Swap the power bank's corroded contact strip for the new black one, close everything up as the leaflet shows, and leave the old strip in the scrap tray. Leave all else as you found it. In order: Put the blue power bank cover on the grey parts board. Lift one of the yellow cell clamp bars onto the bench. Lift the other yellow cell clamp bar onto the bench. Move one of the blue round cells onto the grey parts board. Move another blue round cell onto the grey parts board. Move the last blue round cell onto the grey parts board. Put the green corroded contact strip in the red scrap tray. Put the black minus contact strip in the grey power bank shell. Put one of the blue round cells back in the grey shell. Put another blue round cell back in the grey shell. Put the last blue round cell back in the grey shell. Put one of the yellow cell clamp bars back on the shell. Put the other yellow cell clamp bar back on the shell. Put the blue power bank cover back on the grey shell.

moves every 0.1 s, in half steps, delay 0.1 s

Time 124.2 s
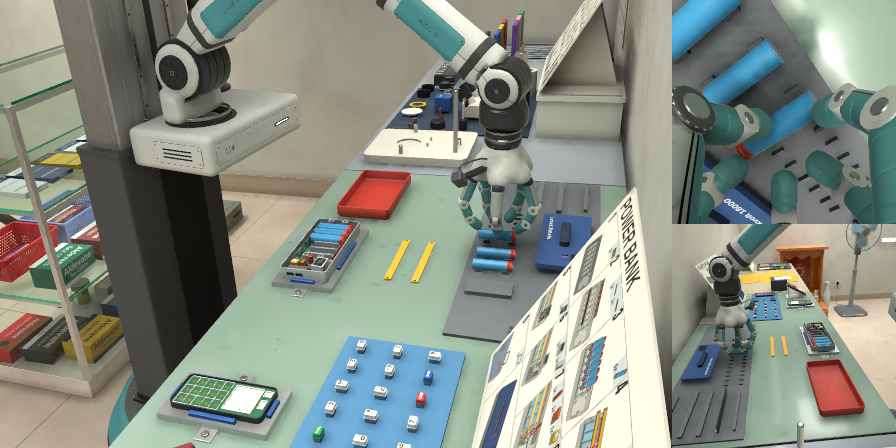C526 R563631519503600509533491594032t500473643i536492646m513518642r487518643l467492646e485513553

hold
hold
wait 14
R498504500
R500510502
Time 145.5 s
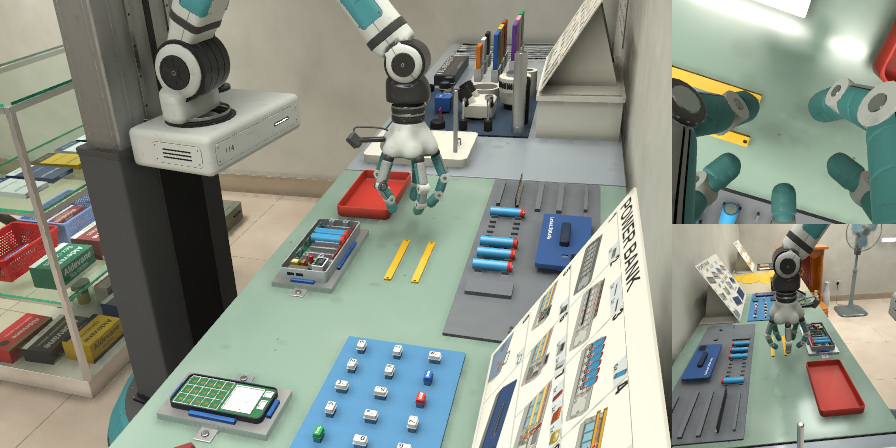C526 R519626535498600492582506557061t500461647i537488647m523531647r477531647l463488647e458488569

R400498478
R402498478
R408500482
R421502487
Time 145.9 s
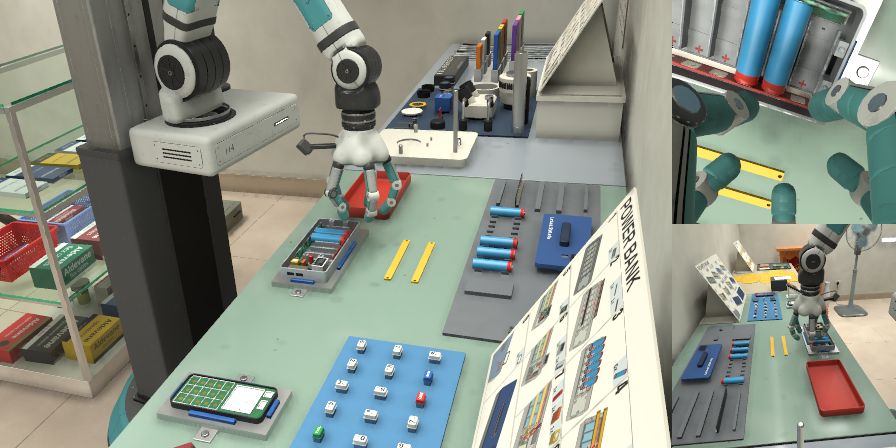C526 R495626530498600492582506557061t500461647i537488647m523531647r477531647l463488647e446483570

R437506489
R455512492
R473512494
hold
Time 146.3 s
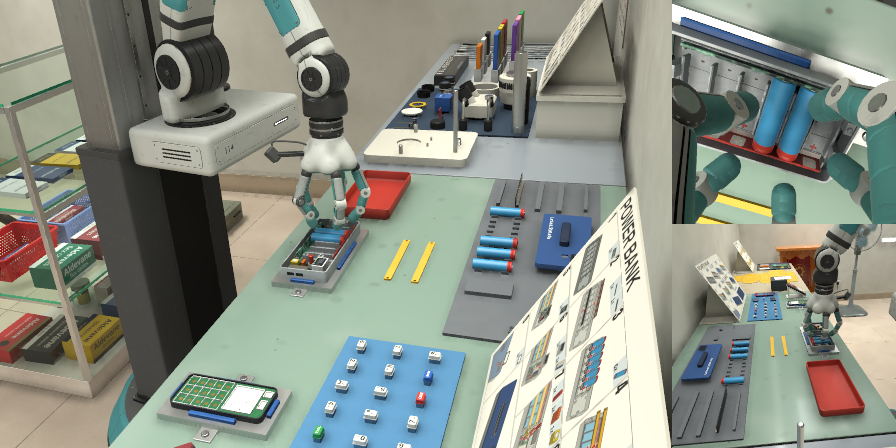C526 R487628529498600492582506557061t500461647i537488647m523531647r477531647l463488647e443482570

hold
hold
R498508498
R496516496502498500500
R498514496
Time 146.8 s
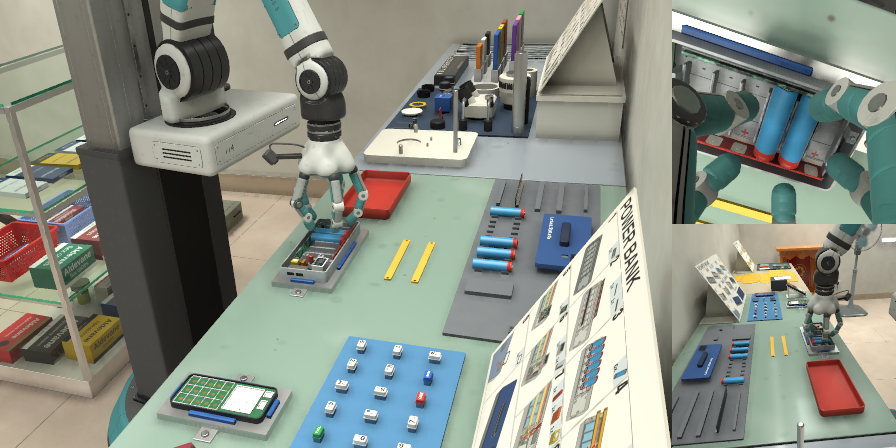C526 R487630529497600492582507557061t500461647i537488647m523531647r477531647l463488647e444483569

R500510498500500500500
R500508500
R500506500
R498504500
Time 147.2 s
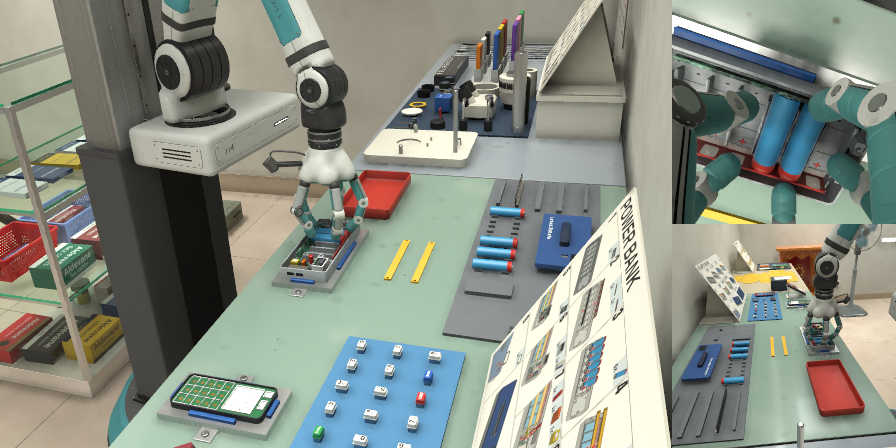C526 R487632528497600493582506557061t500461647i537488647m523531647r477531647l463488647e446484567

R498504500t500502500i498501500m499498500r502498500l502501500
R498504502t500506500i495502500m497496500r503495500l505502500
R498504502t500509500i492503500m495493500r505493500l509503500
R498504502t500511500i499501500m493491500r501499500l511503500
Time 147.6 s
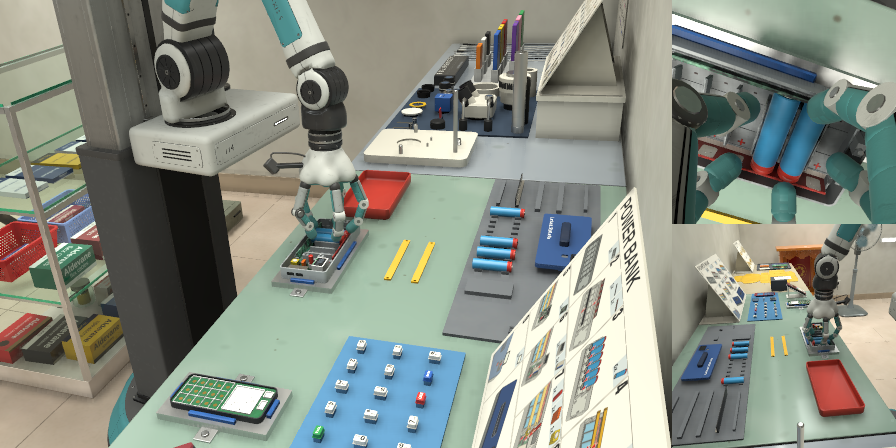C526 R487632529498600493582506557053t500467647i534488647m521528647r478529647l467489647e446484567

Rt500506500i501501500m497496500r501501500l506502500
Rt500505499i501501499m496495499r501501499l505502499
R498504498i493504498m497497498r506495498l504501498
R498504498t500509495i483507494m491488493r512486494l514504493
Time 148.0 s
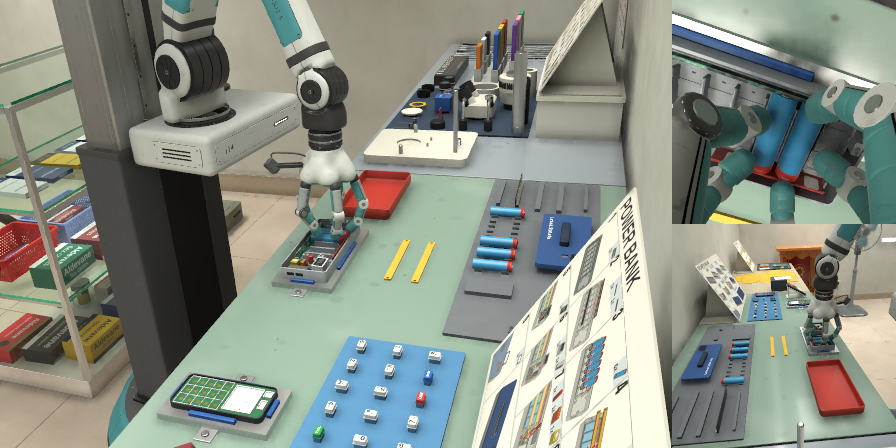C526 R487632529498600493582506557044t500474646i535488646m516522647r478529647l474492647e446484567

Rt500516491i472510487m486481487r518476487l523507487
Rt500519488i465512481m484478483r522471481l526509483
Rt500513492m490485488l517506488
Rt500505497m496494496l507502495
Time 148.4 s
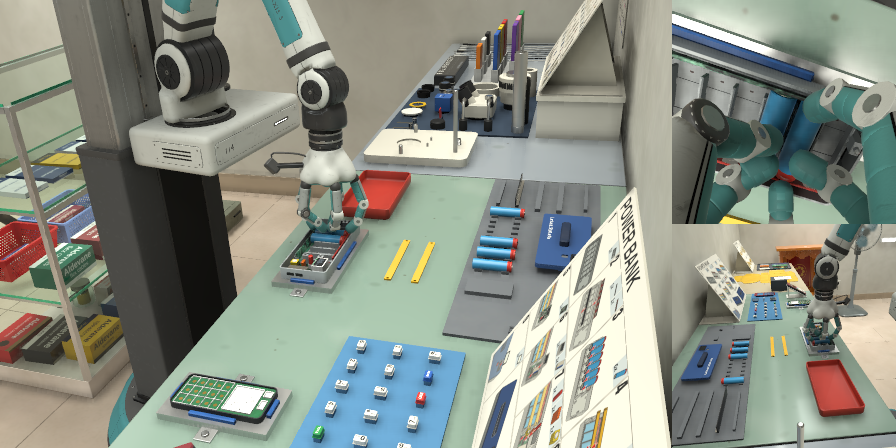C526 R487633529498600493582506557018t500489637i533486647m504505635r477527647l493499635e446484567

Rt500502500i468514483m497497499r523474483l505500498
R498504494502500500500t500499501i473513486m499501501r521478486l502498500
R495504492512500497500t500501500i470514484m498499499r522476484l504499498
R495504490525500492500t500503498i468515482m496497496r524474482l507500495
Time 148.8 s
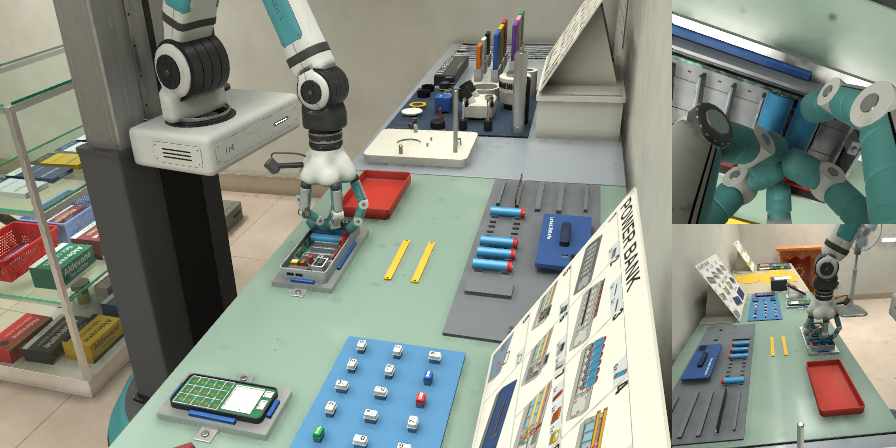C526 R488633529498600495582504558019t500489639i533485647m504504636r476526646l493499637e446484566

R495504492531500489500t500504497i467515482m496496496l508501495
R495504492533500489500
R496504494535500489500
R498506494533500487500
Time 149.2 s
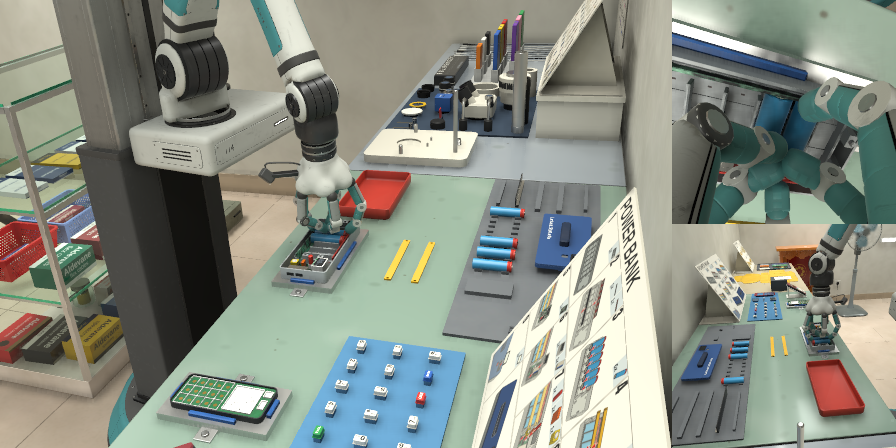C526 R487633528506598519581484556018t500490638i531484647m504504635r475525646l493500636e447487557

R498504496519500492500r525475482
hold
hold
hold
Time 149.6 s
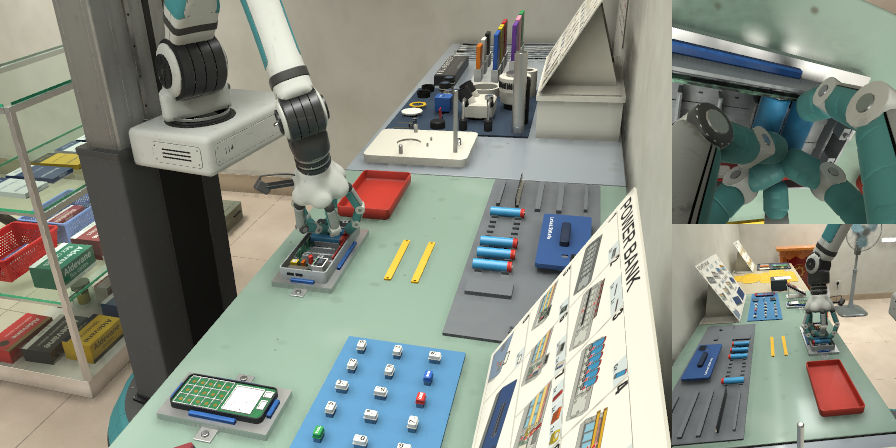C526 R487633528510595530580474554018t500490638i531483647m504504635r475524646l493500636e447488554

hold
R498506498516500495500
R498508496529500489500
R498508496531500489500
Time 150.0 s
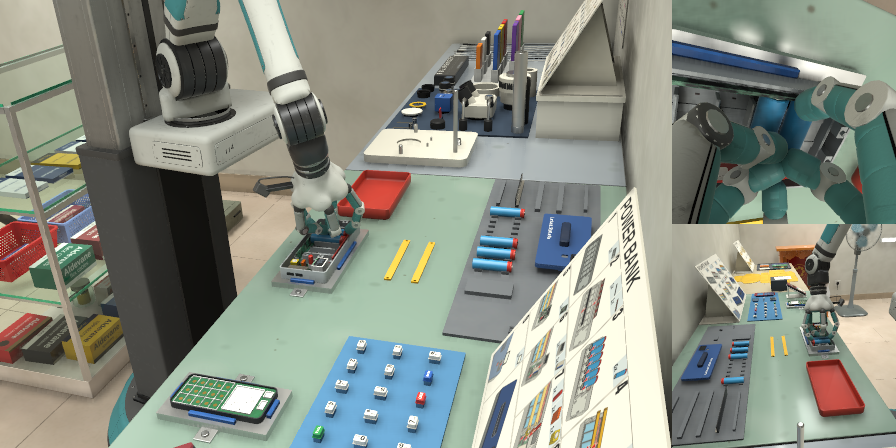C526 R487633528514590540579466550018t500490638i530483647m504504635r475523646l493500636e448491548

R498506498527500490500
R498506498525502490500
R498506500523500492500
R498504500521500492500
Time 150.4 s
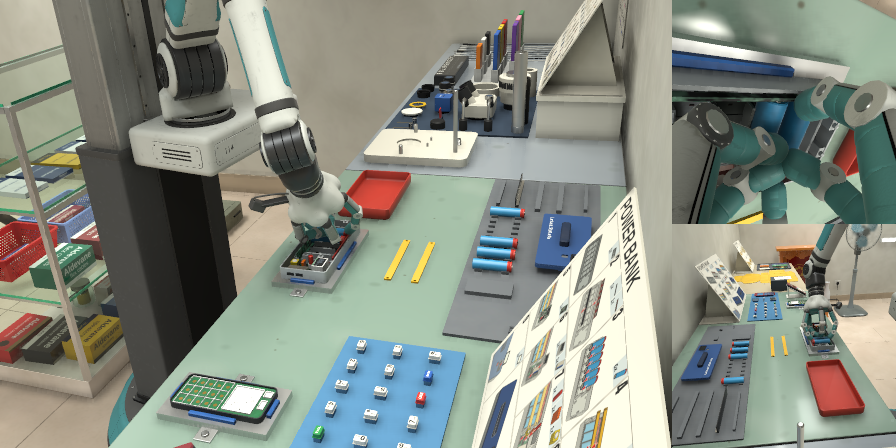C526 R487633528520579558576450541017t500490637i530482647m504504635r474523646l493500636e449497539

R498502500521500492500
R498502500523500492500t500502500
R498502500521500492500
R498500502514500495500
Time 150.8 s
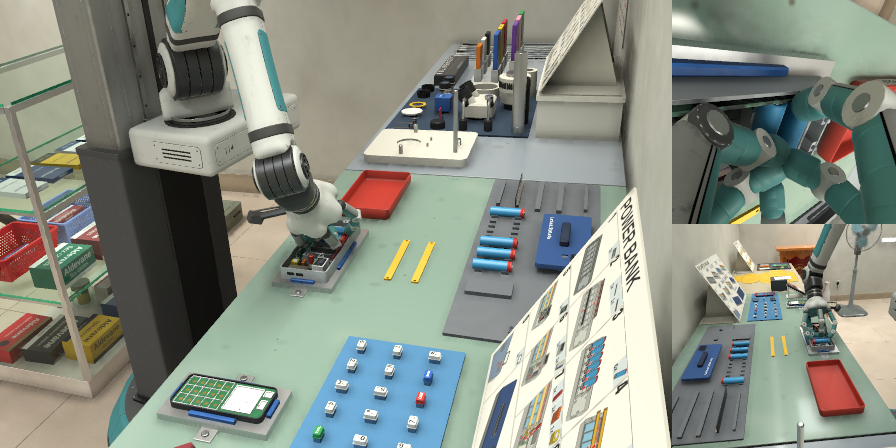C526 R487633527523569569574441534017t500491637i529482646m504504635r473522646l493501636e449503531

hold
hold
hold
hold
R500500504506500505500t500500499i472518483m496497498r527478483l506498497
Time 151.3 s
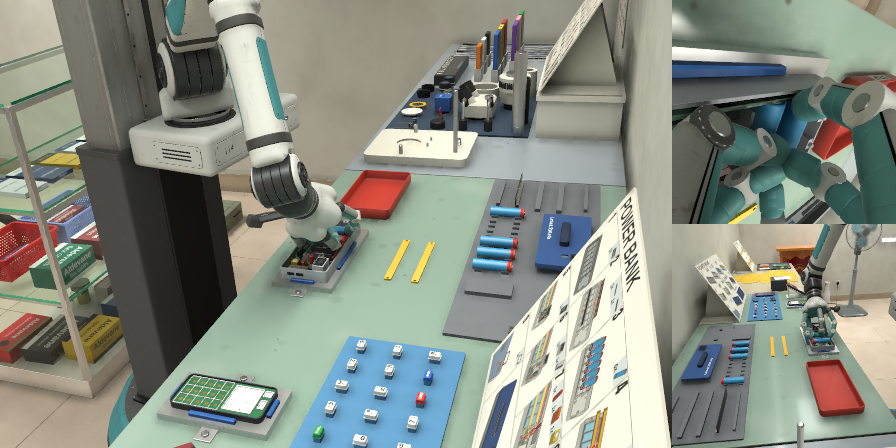C526 R487633527524567570573440533017t500491638i529482646m504504636r473522646l493501636e449503531

R502498504509500513500t500499501i474517485m498499499r525480485l504498498
R502494504509500515500t500498501i476517486m498500500r524481486l503498499
R502492502507500515500t500498501i477517487m499501500r524482487l502498499
R502490502501500516500i478516487r523483487l502498499
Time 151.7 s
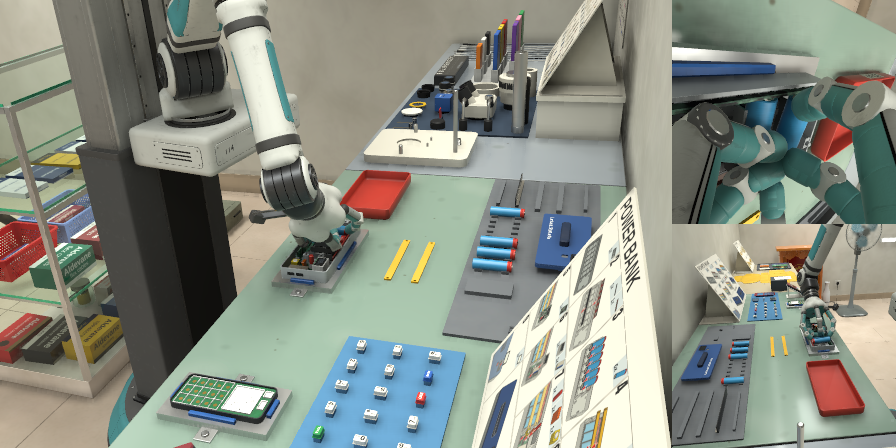C526 R487632527515566574581448529020t500488639i529482646m505505636r473523647l492499637e452505530

R502484504491498517500i478516488m500502500r523483488l501498499
R501478506479496510500i478515488r522483488l501499500
R503476508470496503500t500500501i479515488m500501500r522484488
R501484506480496500500i479515489l501499500
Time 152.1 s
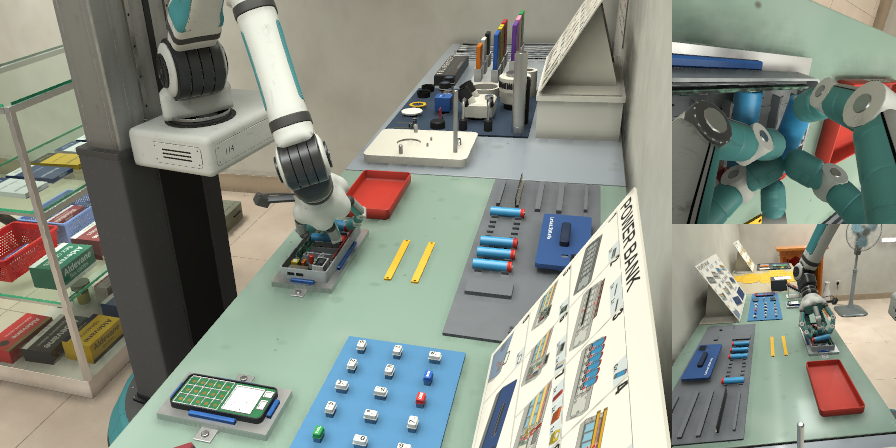C526 R488629528510576564583458537021t500487639i529482646m505506637r473523647l492498637e451498539

hold
Rm500501501
Rt500500499r521483488
hold
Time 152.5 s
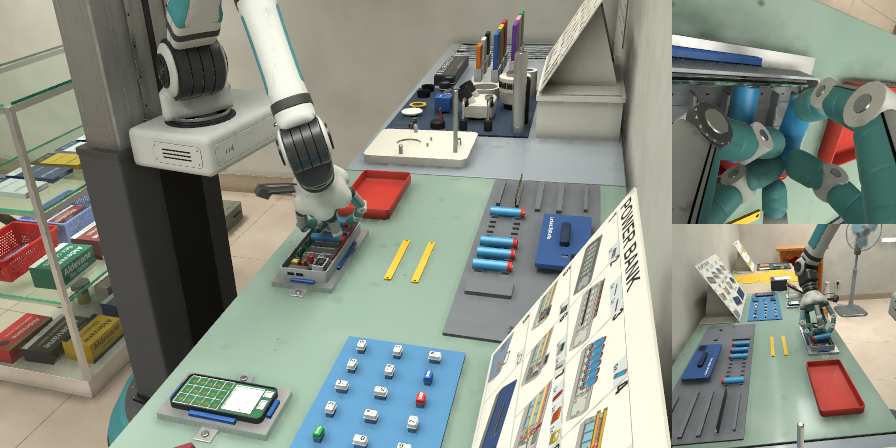C526 R488628528509578562582459539022t500487640i530483647m505507637r474524647l492498638e451497540

Rl500499500
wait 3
R502496502498500500500
R520486502492500501500t500495503i487512494m504506504r516490494l494497504
R544476502486500501500t500493504i490511495m506508505r514493495l491496505
R571484504480500504500t500494503m505507504r514492495l492497504
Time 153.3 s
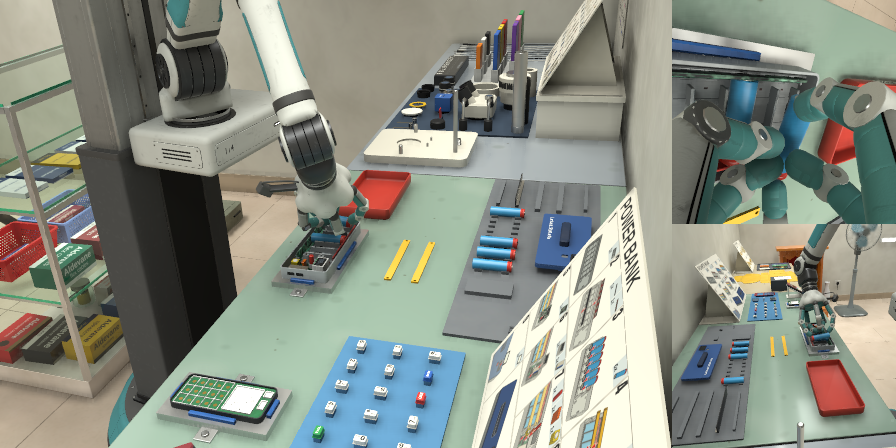C526 R493626528509581558583462542028t500483642i531484647m508511640r475525647l488496640e452495544

R591498506476498504500l496499501
R599502508474498502500m501501500l499500500
R599500510474500502500
R599498512474500504500t500501500
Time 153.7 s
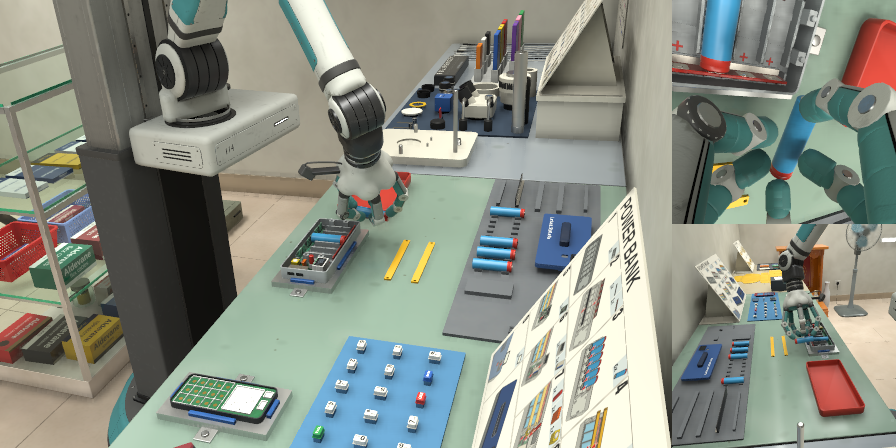C526 R515626530505591541583473549032t500480643i532485647m510514642r476526647l484495642e460495551

R597498512474498504500
R598496514474498502500
R598494514474500502500
R600494516474500502500
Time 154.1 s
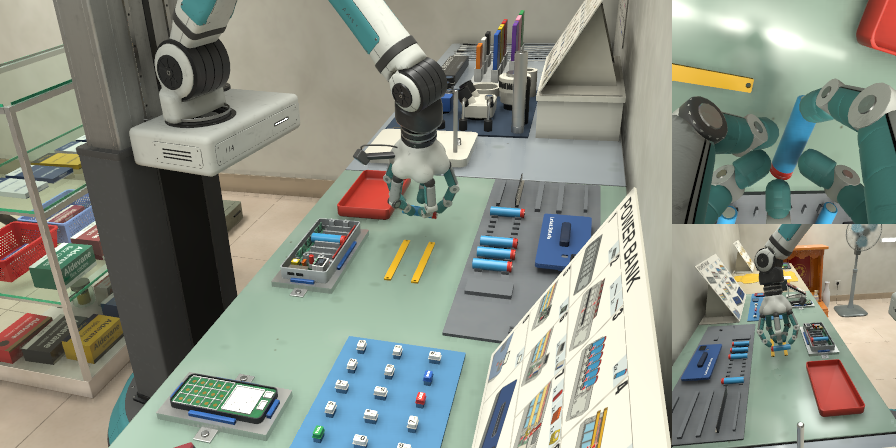C526 R534626532502597525583485553032t500481643i532485647m510514642r476526647l484495642e470498558

R602498515474498502500
R598498516476498502500
R590498515478498502500
R575504510480500502500
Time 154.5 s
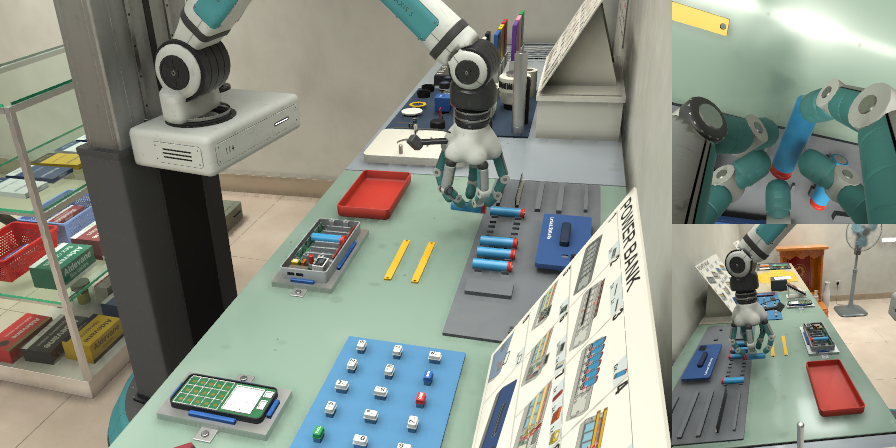C526 R559626535498600504583499556032t500481643i532485647m510514642r476526647l484495642e482505563

R561512505482500502500
R536520501486498501500i487508494
R514526499490498501500
R502516498494500499500
